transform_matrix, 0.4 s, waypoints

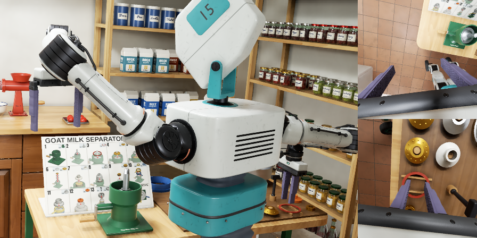R 194 -625 864, 1 1 -100, 94 -34 0, 38. L 426 310 1208, 0 0 -100, 0 -100 0, 128. Base. Camera -799 1010 1530, 70 -69 -20, -69 -72 8
right matrix: 0.343 0.939 0.005 0.194 0.939 -0.343 0.012 -0.625 0.013 0.001 -1.000 0.864; gripper: 0.038
left matrix: 1.000 0.000 0.001 0.426 0.000 -1.000 0.000 0.310 0.001 0.000 -1.000 1.208; gripper: 0.128
base: 0.000 0.000 0.000

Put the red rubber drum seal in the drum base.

right matrix: 0.328 0.945 -0.002 0.187 0.945 -0.328 0.002 -0.640 0.001 -0.003 -1.000 0.852
left matrix: 1.000 0.000 0.000 0.426 0.000 -1.000 0.000 0.310 0.000 0.000 -1.000 1.207
